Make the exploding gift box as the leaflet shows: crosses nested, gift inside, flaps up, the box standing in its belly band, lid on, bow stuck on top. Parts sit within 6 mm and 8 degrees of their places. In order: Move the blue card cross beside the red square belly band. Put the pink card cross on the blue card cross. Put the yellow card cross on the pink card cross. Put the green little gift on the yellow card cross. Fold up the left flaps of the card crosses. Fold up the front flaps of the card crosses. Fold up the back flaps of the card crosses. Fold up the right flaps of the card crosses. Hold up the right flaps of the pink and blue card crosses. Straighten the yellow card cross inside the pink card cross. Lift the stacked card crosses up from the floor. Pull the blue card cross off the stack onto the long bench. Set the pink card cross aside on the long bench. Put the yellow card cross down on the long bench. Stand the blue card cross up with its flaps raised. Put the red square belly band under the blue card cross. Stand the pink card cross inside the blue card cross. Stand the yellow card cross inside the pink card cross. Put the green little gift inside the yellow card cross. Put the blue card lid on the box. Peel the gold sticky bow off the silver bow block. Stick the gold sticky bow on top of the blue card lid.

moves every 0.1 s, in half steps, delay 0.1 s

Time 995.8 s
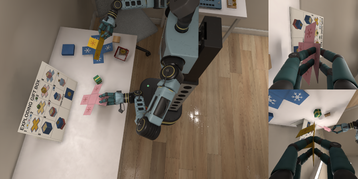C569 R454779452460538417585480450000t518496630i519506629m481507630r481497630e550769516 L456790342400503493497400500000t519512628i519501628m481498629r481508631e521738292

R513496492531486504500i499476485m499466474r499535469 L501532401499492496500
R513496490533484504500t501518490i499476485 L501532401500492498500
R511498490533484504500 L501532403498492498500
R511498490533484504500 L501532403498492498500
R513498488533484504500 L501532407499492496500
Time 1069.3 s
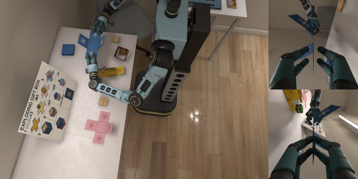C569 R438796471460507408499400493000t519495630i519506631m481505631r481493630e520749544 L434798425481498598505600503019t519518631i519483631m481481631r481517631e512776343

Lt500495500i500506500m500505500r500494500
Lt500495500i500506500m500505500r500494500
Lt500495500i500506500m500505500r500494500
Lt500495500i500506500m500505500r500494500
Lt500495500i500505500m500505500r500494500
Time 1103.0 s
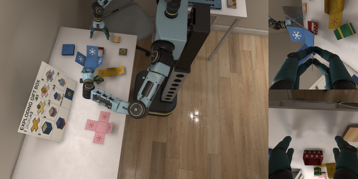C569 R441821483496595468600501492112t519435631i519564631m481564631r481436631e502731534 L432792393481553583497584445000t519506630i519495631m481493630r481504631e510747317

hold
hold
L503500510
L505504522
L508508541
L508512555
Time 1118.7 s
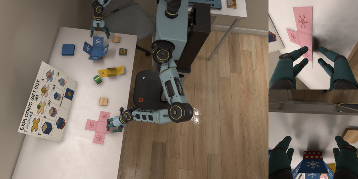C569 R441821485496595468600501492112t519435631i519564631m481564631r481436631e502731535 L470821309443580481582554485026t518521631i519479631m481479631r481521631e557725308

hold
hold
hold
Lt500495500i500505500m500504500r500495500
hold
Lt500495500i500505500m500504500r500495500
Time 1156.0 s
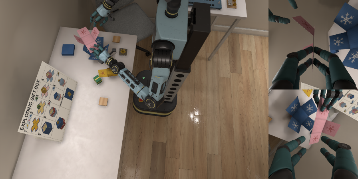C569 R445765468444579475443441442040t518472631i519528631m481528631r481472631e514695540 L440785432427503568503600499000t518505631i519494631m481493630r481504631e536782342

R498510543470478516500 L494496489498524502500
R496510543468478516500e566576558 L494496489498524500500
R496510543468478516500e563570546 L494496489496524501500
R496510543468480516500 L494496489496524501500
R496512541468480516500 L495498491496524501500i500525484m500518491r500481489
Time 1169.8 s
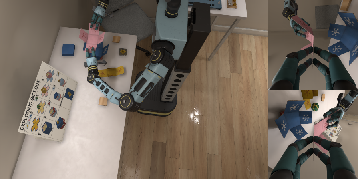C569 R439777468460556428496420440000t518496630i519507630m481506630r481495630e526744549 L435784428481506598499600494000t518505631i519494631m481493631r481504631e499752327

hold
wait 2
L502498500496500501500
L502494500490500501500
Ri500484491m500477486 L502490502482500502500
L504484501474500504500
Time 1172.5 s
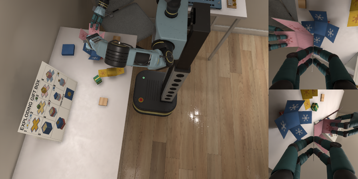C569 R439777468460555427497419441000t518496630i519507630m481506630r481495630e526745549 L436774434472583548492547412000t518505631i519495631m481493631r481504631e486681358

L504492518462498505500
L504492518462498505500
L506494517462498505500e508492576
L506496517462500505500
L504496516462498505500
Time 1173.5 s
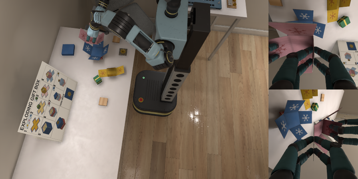C569 R439777469459555427497419441000t518496630i519507630m481506630r481495630e526745549 L436772440466594499493496400000t519505631i519495630m481493631r481504631e491676390

L504502516464498505500e489538552
L504500514468498504500e483540541
L503500510476498503500
L505500507482500502500e487530522
Rt500512494i500484492m500477485 L505500503488500502500
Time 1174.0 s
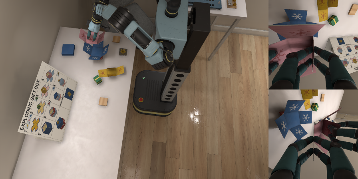C569 R439777469460555427497419441000t518496630i519507630m481506630r481495630e526744549 L437772443464590476494472404000t519505631i519495630m481493631r481504631e489682400

hold
hold
hold
hold
R503496495504500499500 L501498496506500501500e492502487
R503494492512500498500 L501498492512500500500
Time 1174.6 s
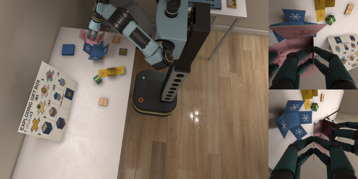C569 R439777469460555427497419441000t518496630i519507630m481506630r481495630e526745549 L437772443463588471494467406000t519505631i519495630m481493631r481504631e488684402

R503490490520502497500 L500498488520500497500e479496446
R500486486528502496500 L500496484528502496500
R500484486532502496500 L502496482532502496500
R500486484534502495500 L501496480536502495500
R500486486536502495500 L502496482536500495500
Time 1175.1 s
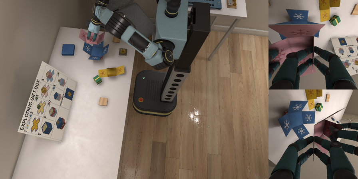C569 R439776467461565435495428431000t518496630i519507630m481506630r481495630e522742548 L437772442464592484493480402000t519505631i519495630m481493631r481504631e486682392

R500486484536502495500 L502496482536500495500
R500486484536502497500 L500498482536500495500
R500486482536502497500 L499500480536502495500
R500488482536502497500 L499500480536502495500
R500490482534502495500 L501500480534502495500
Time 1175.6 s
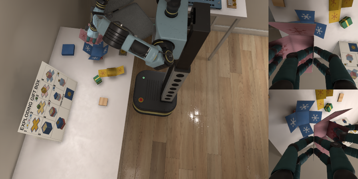C569 R439773465462580454493448415000t518496630i519507630m481506630r481495630e514738544 L436772439467594508492505400000t519505631i519495630m481493631r481504631e484680377

R500492484532502496500 L502502482532500496500
R500492486528502496500 L502502486528500496500
R501494490522502497500 L501502490522500497500
R501494492516502498500 L501502494516502498500
L501500496
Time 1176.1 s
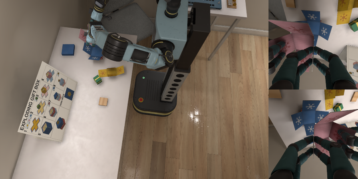C569 R439772463464589472491467406000t518496630i519507630m481506630r481495630e505734537 L436773436470591528492527404000t519505631i519495630m481493631r481504631e484682364

hold
hold
hold
hold
hold
L504500499e492518487
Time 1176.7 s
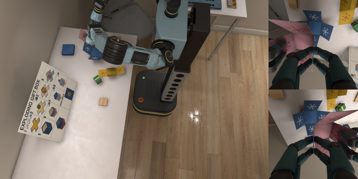C569 R439772462465590476490471405000t518496630i519507630m481506630r481495630e504733536 L436773436470590531492530405000t519505631i519495630m481493631r481504631e483683362

Re498494500 L504500501e479550465
Le470582444
Le467604438
Ri500485493m500477486 Le470616442
Le475622451
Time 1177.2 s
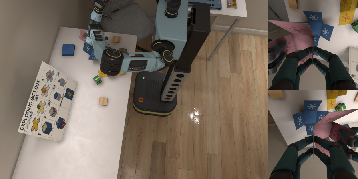C569 R439772462464590476490471405000t518496630i519507630m481506630r481495630e504732536 L436773436471590531491530405000t519505631i519495630m481493631r481504631e480693355

Le482626460
Le488628473
Re498500498 Le494626485
R502500500 Le499624496
L502500498e505624505
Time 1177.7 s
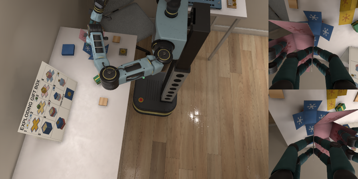C569 R439772462465590476490471405000t518496630i519507630m481506630r481495630e504732536 L436773436471590531491530405000t519505631i519495630m481493631r481504631e476718347

Le510626517
Le516626528
Le524624539
Le529622553
R502500500 L502502500500498502500e535614562
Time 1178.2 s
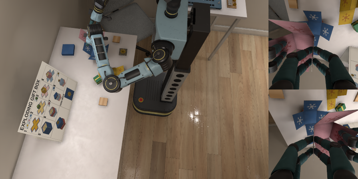C569 R439772462465590476490471405000t518496630i519507630m481506630r481495630e504732536 L436772436471590532491530405000t519505630i519495630m481493631r481504631e478743350

R502506500 L502508500e529586551
R504514499502500500500 L504516501
R504526497504500499500 L505526503
R504536497506500499500 L505534503498500500500
R504542497508500499500 L505542503t499484491i501525484
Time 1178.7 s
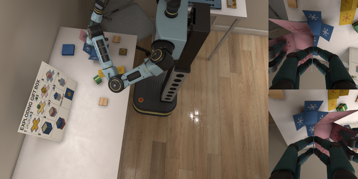C569 R439774462465591477490472404000t518496630i519507630m481506630r481495630e504732536 L436775436470590531492530405000t519505630i519495630m481493631r481504631e483759358

R504546497508502499500 L505544503
R506546497508502499500 L505544503498500500500
R506546497508500499500 L506544501
R506546497508500499500 L506542503
R504544499506500499500 L504542501500500498500
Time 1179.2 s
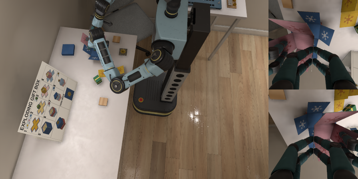C569 R439784462466592482489478403000t518496630i519507630m481506630r481495630e503735534 L437785437470591530492529405000t518505630i519495630m481493631r481504631e486762358

R504544499506500499500 L505544503
R502544502506500499500 L503544504
R504544499 L505544503
R502546500 L504544501
R502546500 L504544501
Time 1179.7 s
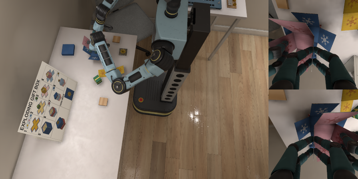C569 R439793462467593486490482402000t518496630i519507630m481506630r481495630e502739532 L437794437471591530492529405000t518505630i519495630m481493631r481504631e488764357

R502546500 L504544499
R502546500 L502544500
R502546500 L502542498
R502540500 L502540498
R502534500r500520488 L502534498
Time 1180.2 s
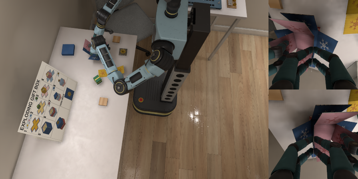C569 R439803462467593486489482402000t518496630i519507630m481506630r481495630e503743531 L437803437471591530492529405000t518505630i519495630m481493631r481504631e490767357

R502526500 L502526498
R502520502 L502520498
L504512499
hold
L502500500498500500500
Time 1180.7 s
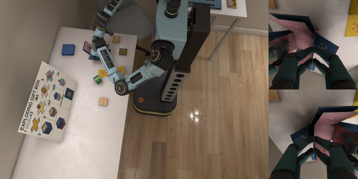C569 R439808462466593486489482402000t518496630i519507630m481506630r481495630e503745530 L437808437471591530492529405000t518505630i519495630m481493631r481504631e492769357

hold
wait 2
R502500500
R502502500 L502500500
R502504500 L502502500
R500506500 L502506500
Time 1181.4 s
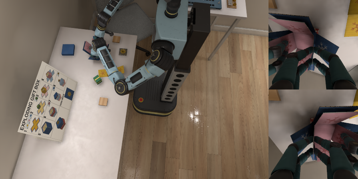C569 R439808462466593486489482402000t518496630i519507630m481506630r481495630e504745530 L437808437471591529492528404000t518505630i519495630m481493631r481504631e492769357

R500508500i500484492m500478487 L502508500
R500508500 L502508500
R502508500 L502508500
R500506500 L502508500
R500504500 L502506500
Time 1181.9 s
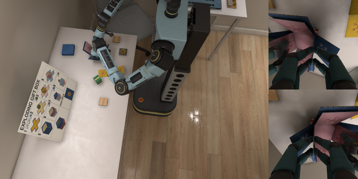C569 R439810462467593486489482402000t518496630i519507630m481506630r481495630e504746530 L437810437471591529492528404000t518505630i519495630m481493631r481504631e492769357

R500504500 L502504500
L502502500
hold
hold
hold
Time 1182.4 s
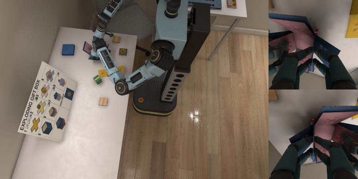C569 R439811462466593486490482402000t518496631i519507630m481506630r481495630e504747530 L437811437471591529492528404000t518506630i519495630m481493631r481504631e492769357

Rt500507497i500491496m500487494r500511494 Lt500491495i500515492m500509496r500491495
Rt500501500i500499500m500499500r500501500 Lt500499500i500501500m500501500r500499500
Rt500498500i500502500m500502500r500498500 Lt500502500i500498500m500498500r500502500
Rt500496500i500504500m500504500r500496500 Lt500504500i500496500m500496500r500504500
Li500497499m500496499
Lt500503500
Rt500497500i500500501r500498500 Lm500500499
Rt500497500m500501500r500498500 Lm500501500r500501500
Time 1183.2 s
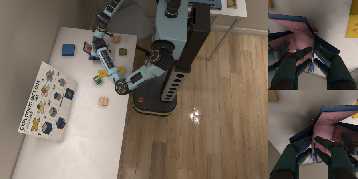C569 R439811462466593486489482402004t518491631i519511630m481510630r481490631e504747530 L437811437471591529492528404003t518510631i519490630m481488630r481508631e493769357

Ri500500501
hold
hold
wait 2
R504498499 L502498498
R504494501 L501496496
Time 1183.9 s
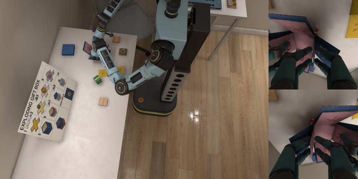C569 R439811462466593486489482402007t518489631i519511631m481511630r481489631e504747529 L437811437471591529492528404004t518511631i519490630m481489630r481509631e492769357

R505490505 L501492492
R503488510 L503488490
R504488512 L502486488i500499501r500503500
R504488512r500499500 L500486488t500501500m500499501
R504486512m500501500 L500488488i500498501
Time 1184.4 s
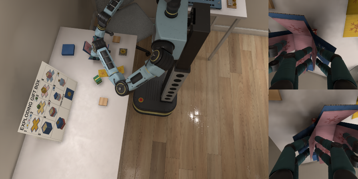C569 R439809464466593486489482402007t518489631i519511631m481511630r481489631e504746531 L437809435471591529492528404005t518511631i519490630m481489630r481510631e493769356

R504486512 L500488488
R504488512 L502488488
R504488512 L502488488
R503488510 L500488488
R503488510 L500488486
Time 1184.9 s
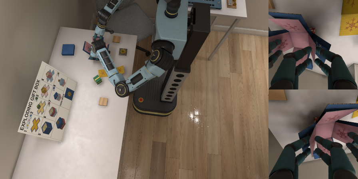C569 R440807466466593486489482402007t519489631i519511631m481512631r481488631e505745533 L437807433471591529492528404007t518512631i519488631m481488631r481512631e493768354

R504486512 L500486486
R504486512 L502486486
R504486512 L502486488
R503486510 L503486490
R503486508 L501486492
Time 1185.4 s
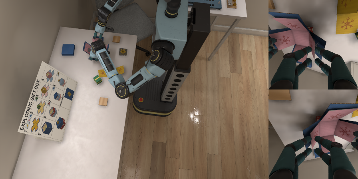C569 R440804469466593486489482402007t519489631i519511631m481512631r481488631e506743535 L436804430471591529492528404007t518512631i519488631m481488631r481512631e493767352

R503484508 L501486494
R503484506 L501486494
R503484506 L501484494
R503484504 L501484494
R502484502 L501482494
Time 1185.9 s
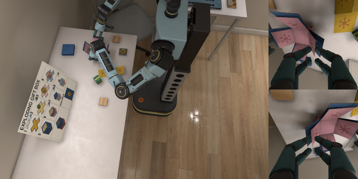C569 R440801470466593486489482402007t518489631i519511631m481512631r481488631e507742536 L436802429471591529492528404007t518512631i519488631m481488631r481512631e492766351

R502482502 L501484494
R502482502e496486503 L501484494
R502484502 L501484496
R503486504 L501486496
R502490502 L501488496
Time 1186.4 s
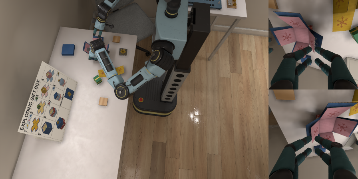C569 R440798471466593486489482402007t519489631i519511631m481512631r481488631e507740537 L436798428471591529492528404007t518512631i519488631m481488631r481512631e492766350

R502492502 L502492498
L502494498
hold
hold
hold
R507488489502498498500t500489500i500511499m500510500r500490500 L502492488506498501500t500512500i500488500m500488500r500512500
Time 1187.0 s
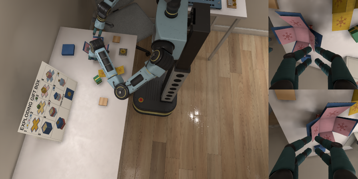C569 R440797471466593486489482402007t519489631i519511631m481512631r481488631e507739537 L436797428471591529492528404007t518512631i519488631m481488631r481512631e492765350

R509474479506496497500 L500484474514496502500t500514500i500486500m500486500r500514500
R515456462510494497500 L502470453524494501500
R519444447514492496500t500497500i500504500 L502462437533494502500
R526444436518492496500 L502456427536494501500
R531454429518490496500 L502456423538494501500
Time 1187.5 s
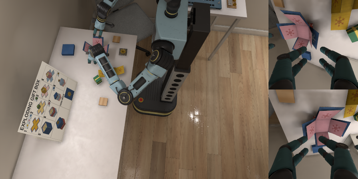C569 R443790465469594490492487401028t519478631i519522631m481522631r481478631e504737534 L436792420470586540495541409034t518525631i519475631m481475631r481525631e496765342

R534472423520490495500 L504458423540494501500
R538490420520490495500 L506464423540494501500
R541502418519490493500 L507474420541492503500
R545508417517488494500 L511484418540492501500
R547510415518488496500 L515490417541492503500
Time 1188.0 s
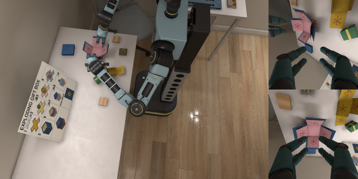C569 R450786449473596501499501400028t519478631i519522631m481522631r481478631e494735521 L437785405467571562498565424035t518526631i519474631m481474631r481526631e511760325

R547512415518488496500 L515494417540492501500
R545514417518490496500 L513496417539492503500
R542518420518490496500e481498404 L511496420538492501500
R540530426516492496500 L511498420539492503500
R539540432512492496500 L511498420540492501500
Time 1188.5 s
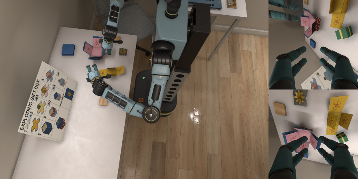C569 R458790432476596512507514401028t519478631i519522631m481522631r481478631e488735502 L439783388462551577502584445035t518526631i519474631m481474631r481526631e528754315

R540548438510494497500 L513500417541492503500
R538552440508494497500 L513500419541494503500
R535550445506496499500 L514500427536494501500
R532546451506496499500 L512500438533494502500
R525534460504496499500 L510500452524496501500
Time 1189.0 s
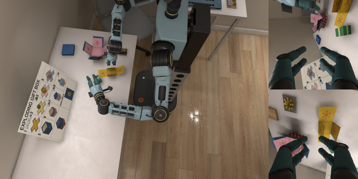C569 R466800419477596518511521403028t519478631i519522631m481522631r481478631e488739486 L441782372458528586503595470035t518526631i519474631m481474631r481526631e539763319

R518524471 L508500467518496502500
R512512484 L505498481510498501500
hold
R504502501500500500500 L502498500502500500500
R502500502
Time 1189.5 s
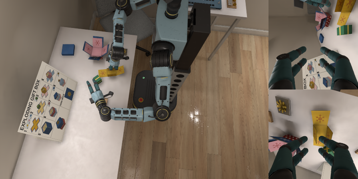C569 R468804414477595519513523403028t519478631i519522631m481522631r481478631e490741479 L442782366456519588503598480035t518526631i519474631m481474631r481526631e542766321

hold
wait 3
R503498504 L503498506
hold
L503498506
hold
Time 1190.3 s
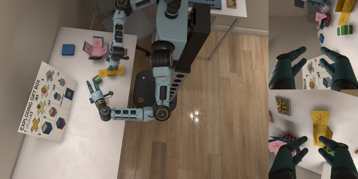C569 R468804414478595520513523403028t519478631i519522631m481522631r481478631e490741479 L442782366456519588503598480035t518526631i519474631m481474631r481526631e542766322

hold
hold
R500508502
R498518502
R496530501
R494538501
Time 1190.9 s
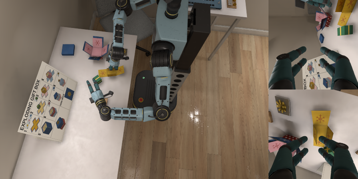C569 R468805414478595520513523404028t519478631i519522631m481522631r481478631e490742478 L442782367456519588503598480035t518526631i519474631m481474631r481526631e542766322

R492544503
R493546507
R493544511
R494538513
R493530511
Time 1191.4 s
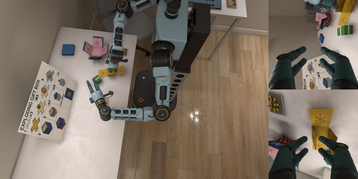C569 R466814415478595520513523404028t519478631i519522631m481522631r481478631e492745478 L442782367456519588503598480035t518526631i519474631m481474631r481526631e542766321

R495520509
hold
hold
hold
hold
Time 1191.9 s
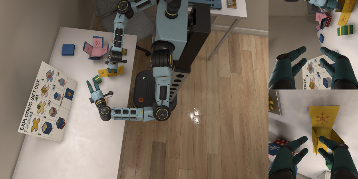C569 R465818416478595520513523403028t519478631i519522631m481522631r481478631e492747478 L442782367456519588503598480035t518526631i519474631m481474631r481526631e542766321

Rt500505500i500496500m500496500r500504500
hold
Rt500505500i500496500r500504500
Rt500505500i500496500m500496500r500504500
R502500502t500505500i500496500r500504500
Rt500505500i500496500m500496500r500504500
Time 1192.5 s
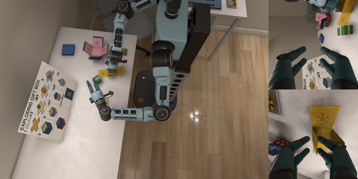C569 R465818416478595520513523403016t519485631i519517631m481517631r481483631e492747478 L442782367456519588503598480035t518526631i519474631m481474631r481526631e542766322

Rt500505500i500496500m500496500r500504500
Rt500505500i500496500r500504500
Rt500505500i500496500m500496500r500504500
Rt500505500i500496500m500496500r500504500
Rt500504500i500496500r500504500
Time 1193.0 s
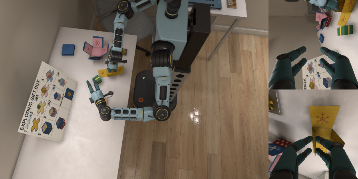C569 R465818416478595520513523403003t518492631i519511631m481512631r481488631e492747478 L442782367456519588503598480035t518526631i519474631m481474631r481526631e542766322

Ri500496500m500496500r500504500
Rt500501500i500501500m500496500r500504500
Rt500500499i500501500r500504501
Rm500496501
Rt500506498i500490496m500493497r500506497
